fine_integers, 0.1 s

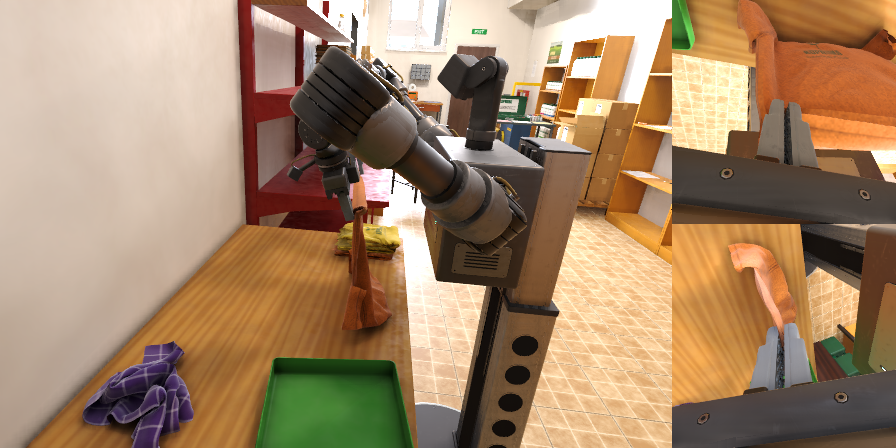R 335 -155 1145, -29 21 -93, -96 -3 29, 4. L 335 133 1115, -29 -21 -93, 7 -98 20, 3. Base. Camera 270 978 1414, 10 -93 -36, -99 -12 4
33524,-15536,114466,21405,-21467,-5558,360,33455,13272,111479,28973,572,-4460,296,0,0,0

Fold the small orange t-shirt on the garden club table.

36995,-15128,112333,21747,-21771,-4910,47,36836,13741,109399,29152,573,-3620,0,-2,0,-6
